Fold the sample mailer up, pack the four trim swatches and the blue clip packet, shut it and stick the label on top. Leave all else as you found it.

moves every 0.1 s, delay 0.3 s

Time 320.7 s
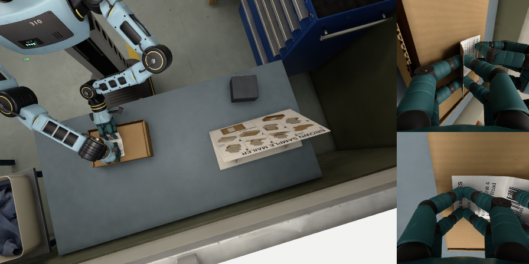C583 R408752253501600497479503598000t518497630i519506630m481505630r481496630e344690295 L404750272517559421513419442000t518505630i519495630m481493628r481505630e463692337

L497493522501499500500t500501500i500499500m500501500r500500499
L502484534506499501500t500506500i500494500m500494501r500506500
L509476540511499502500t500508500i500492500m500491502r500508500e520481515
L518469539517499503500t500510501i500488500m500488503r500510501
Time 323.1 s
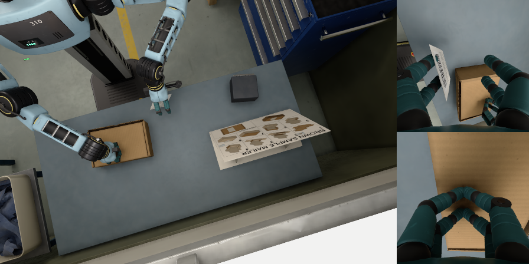C583 R409753253501600497479504598000t518497630i519506630m481505630r481496630e344690295 L465727304506596472522471407063t518538631i519458631m481462631r481538631e483671392

hold
L499500500
L499500499i500501500
hold
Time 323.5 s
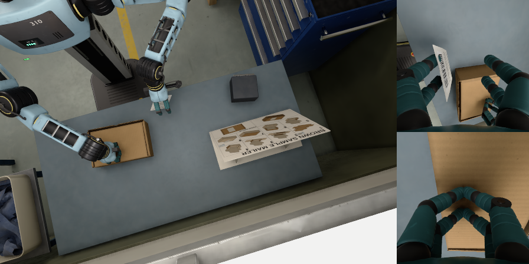C583 R409753253501600497479504598000t518497630i519506630m481505630r481496630e344690295 L465727304506596472522471407060t518538631i519462631m481462631r481538631e483671392

hold
hold
hold
R495494501500498499500i500465473m500466474r500534473 L496496497498500498500m500501500r500499500
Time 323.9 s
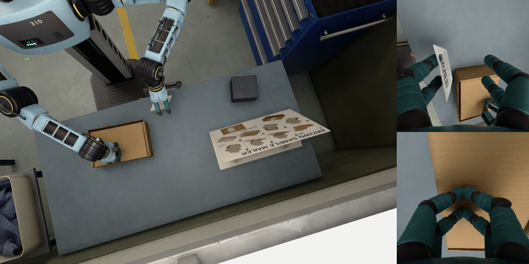C583 R409753253501600497479504598000t518497630i519506630m481505630r481496630e344690295 L465727303506596472522471407059t518538631i519462631m481462631r481538631e483671391

R492487501500495499500t500517490i500473482m500474483r500526482 L492493493496499497500t500499500i500501500
R486482500500488500500t500501497i500492494m500493495r500507495 L487490487493499495500t500495500i500507500m500507500r500493500
R482482499500483500500t500492501i500504500m500505501r500494501 L483488482491498493500t500491499i500514498m500513499r500487499
R480483498500479501500t500485501i500513501m500514501r500486501 L481487479489498492500t500487498i500520496m500520497r500480497
R480484498501477501500t500492501i500508501m500508501r500492501 L480487477489498492500t500492498i500513497m500514497r500486497
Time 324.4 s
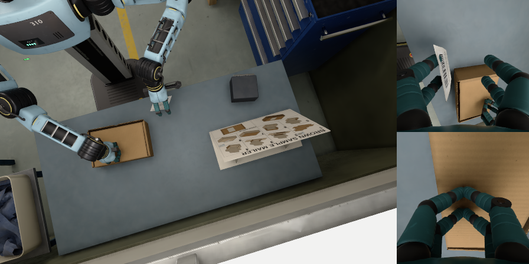C583 R408751252502600497476504597000t518497630i519506631m481505630r481495630e339691292 L464726302508595470521469408058t518537631i519463631m481463631r481537631e483671390

R479485498501477501500t500486501i500515501m500515501r500485501 L478488477489498492500t500504501i500493501m500494501r500506501
R479486499501477500500t500495500i500506500m500506500r500494500 L475491478489498492500t500506502m500490502r500510502
R478487499500477500500t500487500i500513500m500513500r500486500e480503491 L470494479489498492500i500485502e500499466
R479488499500477501500t500496500i500505500m500505500r500495500 L466497481489498492500t500500501i500491502m500497501r500503501e497499462
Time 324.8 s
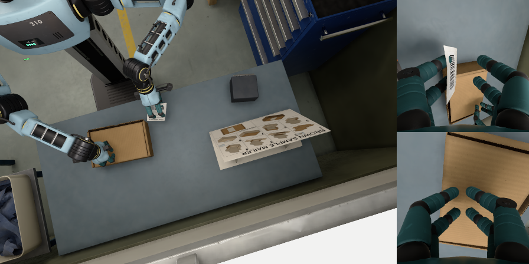C583 R402745252502600497453504588014t518485631i519515631m481515631r481486631e332691288 L459722294518590459520456412030t518526629i519479629m481479629r481521629e484671383

R479490499501477501500t500488500i500513500m500513500r500487500 L464500482489498493500t500499500i500495501
R479492499501477501500t500496500i500505500m500505500r500495500 L463502483489498493500i500498500m500501500r500499500
R479494499501477501500t500487500i500513500m500513500r500487500 L462504483490498493500t500495499i500509499m500507499r500493499
R479494499500477501500t500496500i500505500m500505500r500495500 L462504483490499493500t500491498i500517497m500514497r500486497
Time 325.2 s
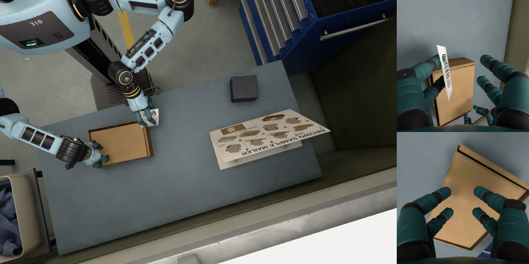C583 R395741251502600497432503573035t518474631i519525631m481525631r481475631e324692285 L449720287527582450518444419050t518531632i519465631m481469631r481531631e483671371

R480494499500477501500t500488500i500513500m500513500r500487500 L462504483490499493500t500487497i500523495m500520495r500480495
R480494498501477500500t500496500i500505500m500505500r500495500 L463505484490499493500t500492498i500515497m500513497r500487497
R480494498501477500500t500487500i500513500m500513500r500487500 L463505485490498493500t500504501i500496501m500492502r500507502
R480495498501477501500t500495500i500505500m500506500r500495500 L463506486490498493500t500506502i500490503m500488503r500512503e471509454
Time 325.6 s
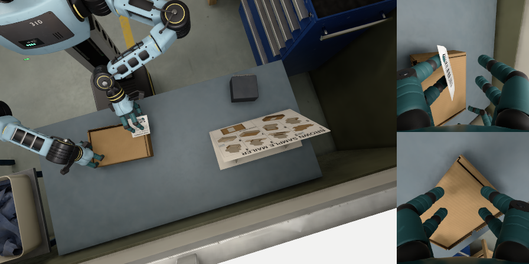C583 R389739250502600498415502552054t518464631i519535631m481535631r481465631e318692283 L438722281534573442514434426035t518525630i519473630m481477630r481523630e479673355

R480495499500477501500t500487500i500513500m500513500r500487500 L462508487490498493500i500488504m500489503r500511503
R480495499500477501500t500495500i500507500m500506500r500493500 L462511488489498492500t500501501m500496501r500504501
R479495498500478501500t500488500i500513500m500513500r500487500 L463513489489498492500
R480494498501478501500t500494499i500507499m500507499r500493499 L463514489489498492500i500501500
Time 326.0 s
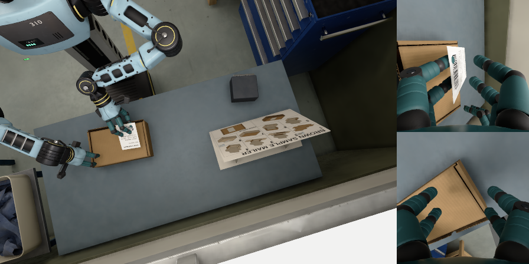C583 R382737249501600499404501528075t518454631i519545631m481545632r481455632e312691282 L426723275541564435510426434033t518525631i519476630m481477630r481523630e470676340

R480494499501477501500t500488499i500512499m500512499r500488499 L464515490489499492500t500496499i500509498m500506499r500494499
R481494499501478500500t500494499i500507499m500507499r500493499 L466516490489499492500t500492498i500516496m500512497r500487497
R484495500500481500500t500492500i500509500m500509500r500491500 L471514492491499493500t500488496i500521493m500519494r500481494
R488497500500486500500 L478511494493499495500t500501501i500499500m500498501r500502501
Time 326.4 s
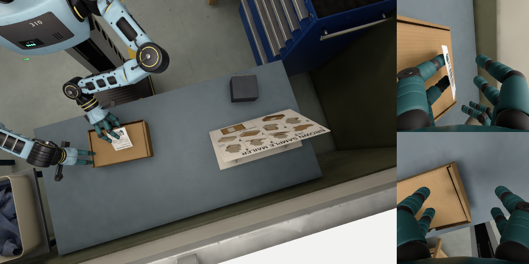C583 R376735248500600500400500502097t518443631i519556631m481556631r481444632e306690281 L414727270549551429504417444037t518525631i519472632m481475631r481525631e457682327

R493498500500491501500 L487507498i500492502
R497499501 Li500486504
Li500489503
R500499502500500500500
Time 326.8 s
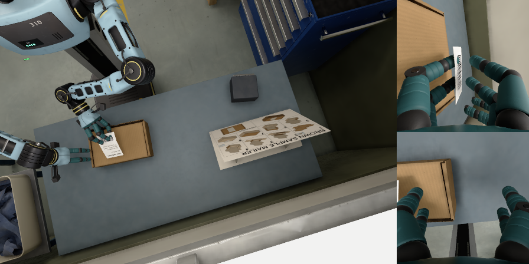C583 R371734248501600500402501481112t518434631i519565631m481565631r481435631e302689280 L405732267553540425499412452016t518518630i519486629m481486628r481514629e446687322

L500499501
Lr500501500
Li500500499
R500500501 Li500501499
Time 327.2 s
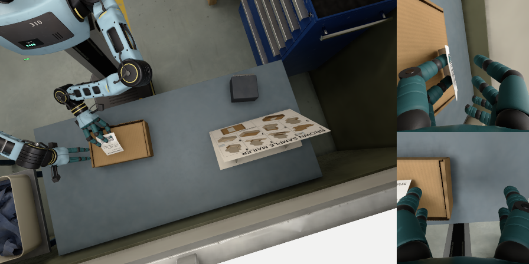C583 R370734248500600500402500479112t518434631i519566631m481566631r481434631e301689280 L404732267553539425498412453033t518523631i519473632m481478631r481522631e446687322

R501500501 L501499502i500502499
Li500503499
Li500503500
Li500503500
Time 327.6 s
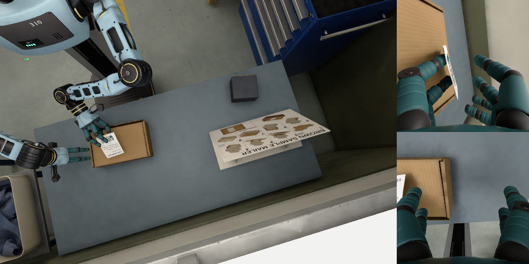C583 R370734248500600500402500479112t518434631i519566631m481566631r481434631e301689280 L404732267553539425498412453034t518523631i519473632m481477631r481523631e446687322

Li500503500
hold
hold
L500500501
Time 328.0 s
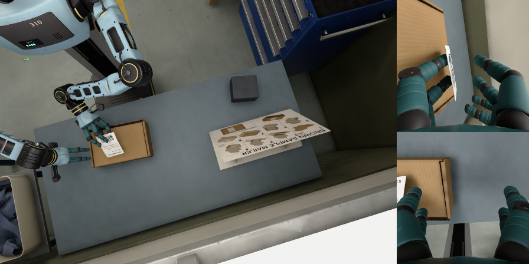C583 R371734248500600500402500479112t518434631i519566631m481566631r481434631e302689280 L404732267553539425498412453031t518523631i519476631m481477631r481523631e446687322

hold
R502500500500498500500 L501501501499502501500
R505502498500494500500 L503504500499505504500
R510505495500488500500 L504508499499506504500i500501499
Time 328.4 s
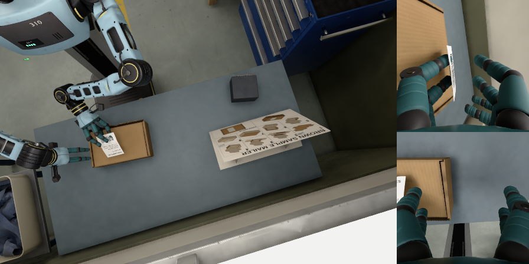C583 R371734248500600500402500479112t518434631i519566631m481566631r481434631e302689280 L404732267553539425498412453029t518523631i519477631m481477631r481523631e446687322

R515508493500482500500 L504511499499505503500
R519510491500478500500 L501514501
R520510490499477500500 L499516505500501501500
R520510489499476500500 L498517508i500499500
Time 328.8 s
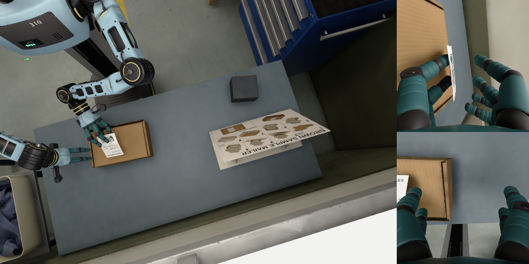C583 R373735246500600501404500471112t518434631i519566631m481566631r481434631e305689280 L405734267548540422499411454029t518523631i519478631m481477631r481523631e449687323

R520510489499476500500 L498516508502500501500
R520511489499476499500 L498514507503500501500i500499501
R520511489499476499500 L498513507505500501500
R518509490499478499500 L499512506505500501500i500499501
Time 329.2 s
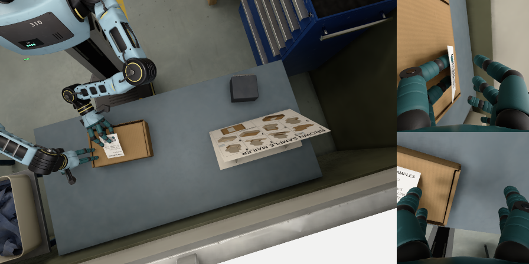C583 R379739243499600501415500447112t518434631i519566631m481566631r481434631e314687281 L405739268547541421499411454029t518523631i519478630m481477631r481523631e449690324

R515507491499482500500 L500510504505500501500
R510504494499488500500 L500508503505500501500
hold
hold
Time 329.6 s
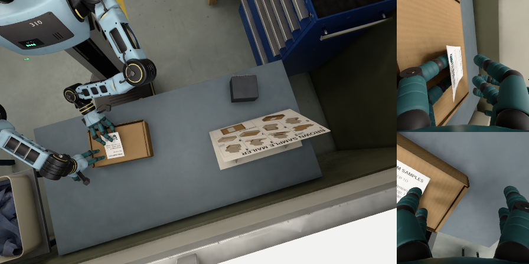C583 R386743239500600501433500426112t518434631i519566631m481566631r481434631e324686283 L405744270546545424500414449030t518523631i519477631m481477631r481523631e449691324

hold
hold
hold
R508505505
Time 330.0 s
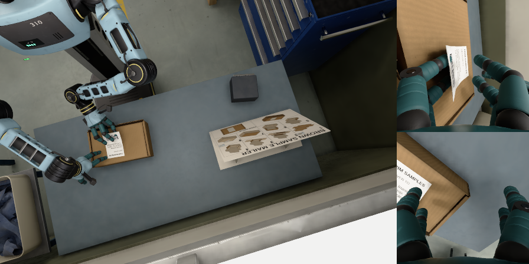C583 R388743237499600500439500421112t518434631i519566631m481566631r481434631e326685284 L405746270546548425501416446030t518523631i519477631m481477631r481523631e449692325

R517511508 Li500500499
R525517510
R526518509 Li500501499
R520517507
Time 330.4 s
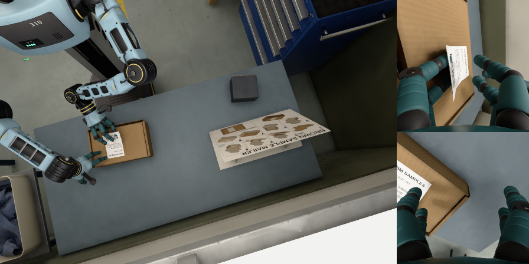C583 R389744238500600500438500421112t518434631i519566631m481566631r481434631e329685285 L405746270546548425501416446030t518523631i519477631m481477631r481523631e449692325

R512514505
R505512503
R501509502 Li500500501
R500507501
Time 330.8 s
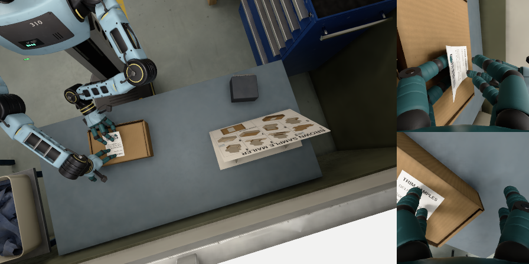C583 R397750240499600501438500421112t518434631i519566631m481566631r481434631e340685291 L405746270546548425501416446029t518523631i519477630m481477631r481523631e449692325

R499506501
Rt501500500
Rr500501500
Rt501501501
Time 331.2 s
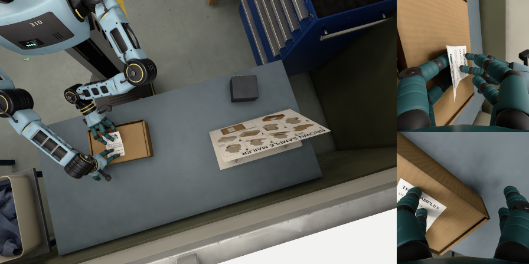C583 R398753240500600501439500421112t518433631i519566631m481566631r481434631e345684295 L405746270546548425501416446030t518523631i519477631m481477631r481523631e449692325

R499503502
Rt501502501
hold
Rr500502501
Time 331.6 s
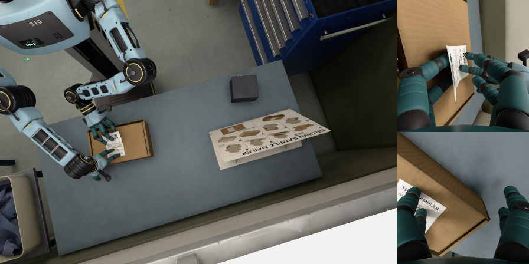C583 R398754240501600501439501421112t518433631i519566631m481566631r481433631e346684295 L405746270546548425501416446030t518523631i519477631m481477631r481523631e449692325

Rt501502501
Rr500502501 Li500500499
Rt501503501 L500500501
L500499503
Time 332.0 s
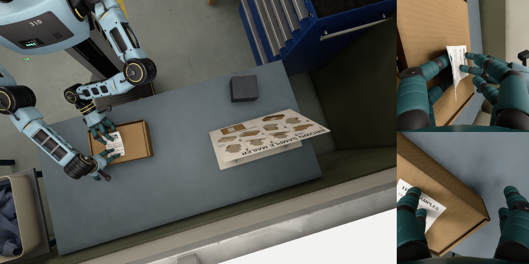C583 R398754240501600501439502421112t519433631i519566631m481566631r481433631e346684296 L405746270546548425501416446030t518523631i519477631m481477631r481523631e449692325

Rr500503501 L499499505
L498499508
L498499510
L498499511
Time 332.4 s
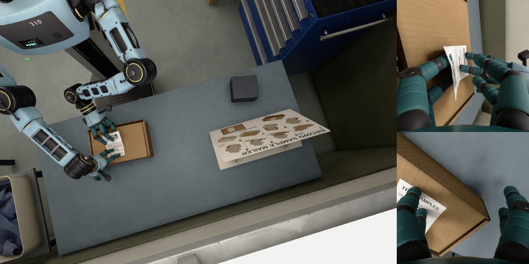C583 R398754240501600501439502421112t519433631i519566631m481566631r481433631e346684295 L405746270546548425501416446030t518523631i519477631m481477631r481523631e449692325

Rt500504502 L499499509
L499500504
Rr500504502 Li500500501
hold
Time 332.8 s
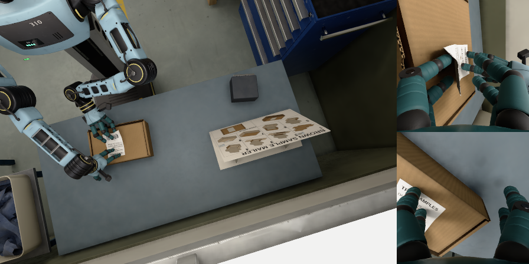C583 R399754240501600501439502421112t519433631i519566631m481566631r481433630e346684296 L404745273546548425501416446030t518523631i519477631m481477631r481523631e449692325

Rt501504501
hold
hold
hold
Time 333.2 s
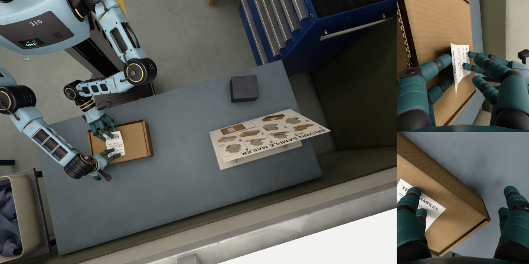C583 R399754240501600501439502421112t519434631i519566631m481566631r481433631e346684296 L404746274546548425501416446030t518523631i519477631m481477631r481523631e449692325

Rt500504502r500504502
L499500499
Rr500505501
Rr500505501
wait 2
L499500503
L499501506
L498501509
